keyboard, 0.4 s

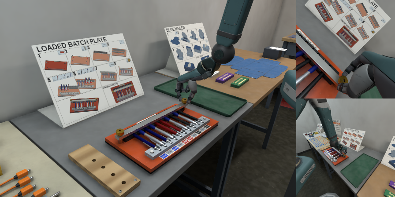R 162 393 845, -1 100 -1, -78 0 63, 7, tips 12 31 124, 16 63 124, 6 43 65. Base. Camera 460, 2 42 91, 100 -5 0

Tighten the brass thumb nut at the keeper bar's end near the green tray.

> d1 f1 w1 k6 e12 j6 x7 thumb 1 0 0 middle 0 1 -2
